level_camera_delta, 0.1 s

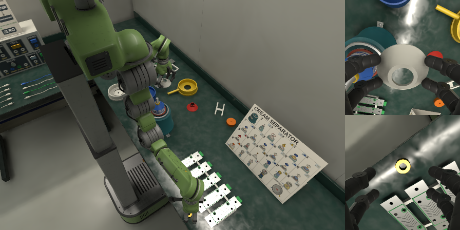R 54 1053 316, 0 100 0, 1 0 100, 74, tips 19 -45 146, 18 45 146, -18 45 146, -18 -45 147. L -66 876 975, 0 100 0, 71 0 71, 56, tips 18 36 136, 18 -36 137, -18 -36 136, -18 36 137. Base. Camera 1919, -2 77 64, 100 2 0

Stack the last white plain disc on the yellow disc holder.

R500500500500500500501t500500500i500501500m500501500r500499500 L492497471500504500485t500495498i500509498m500509498r500492498 B500500500
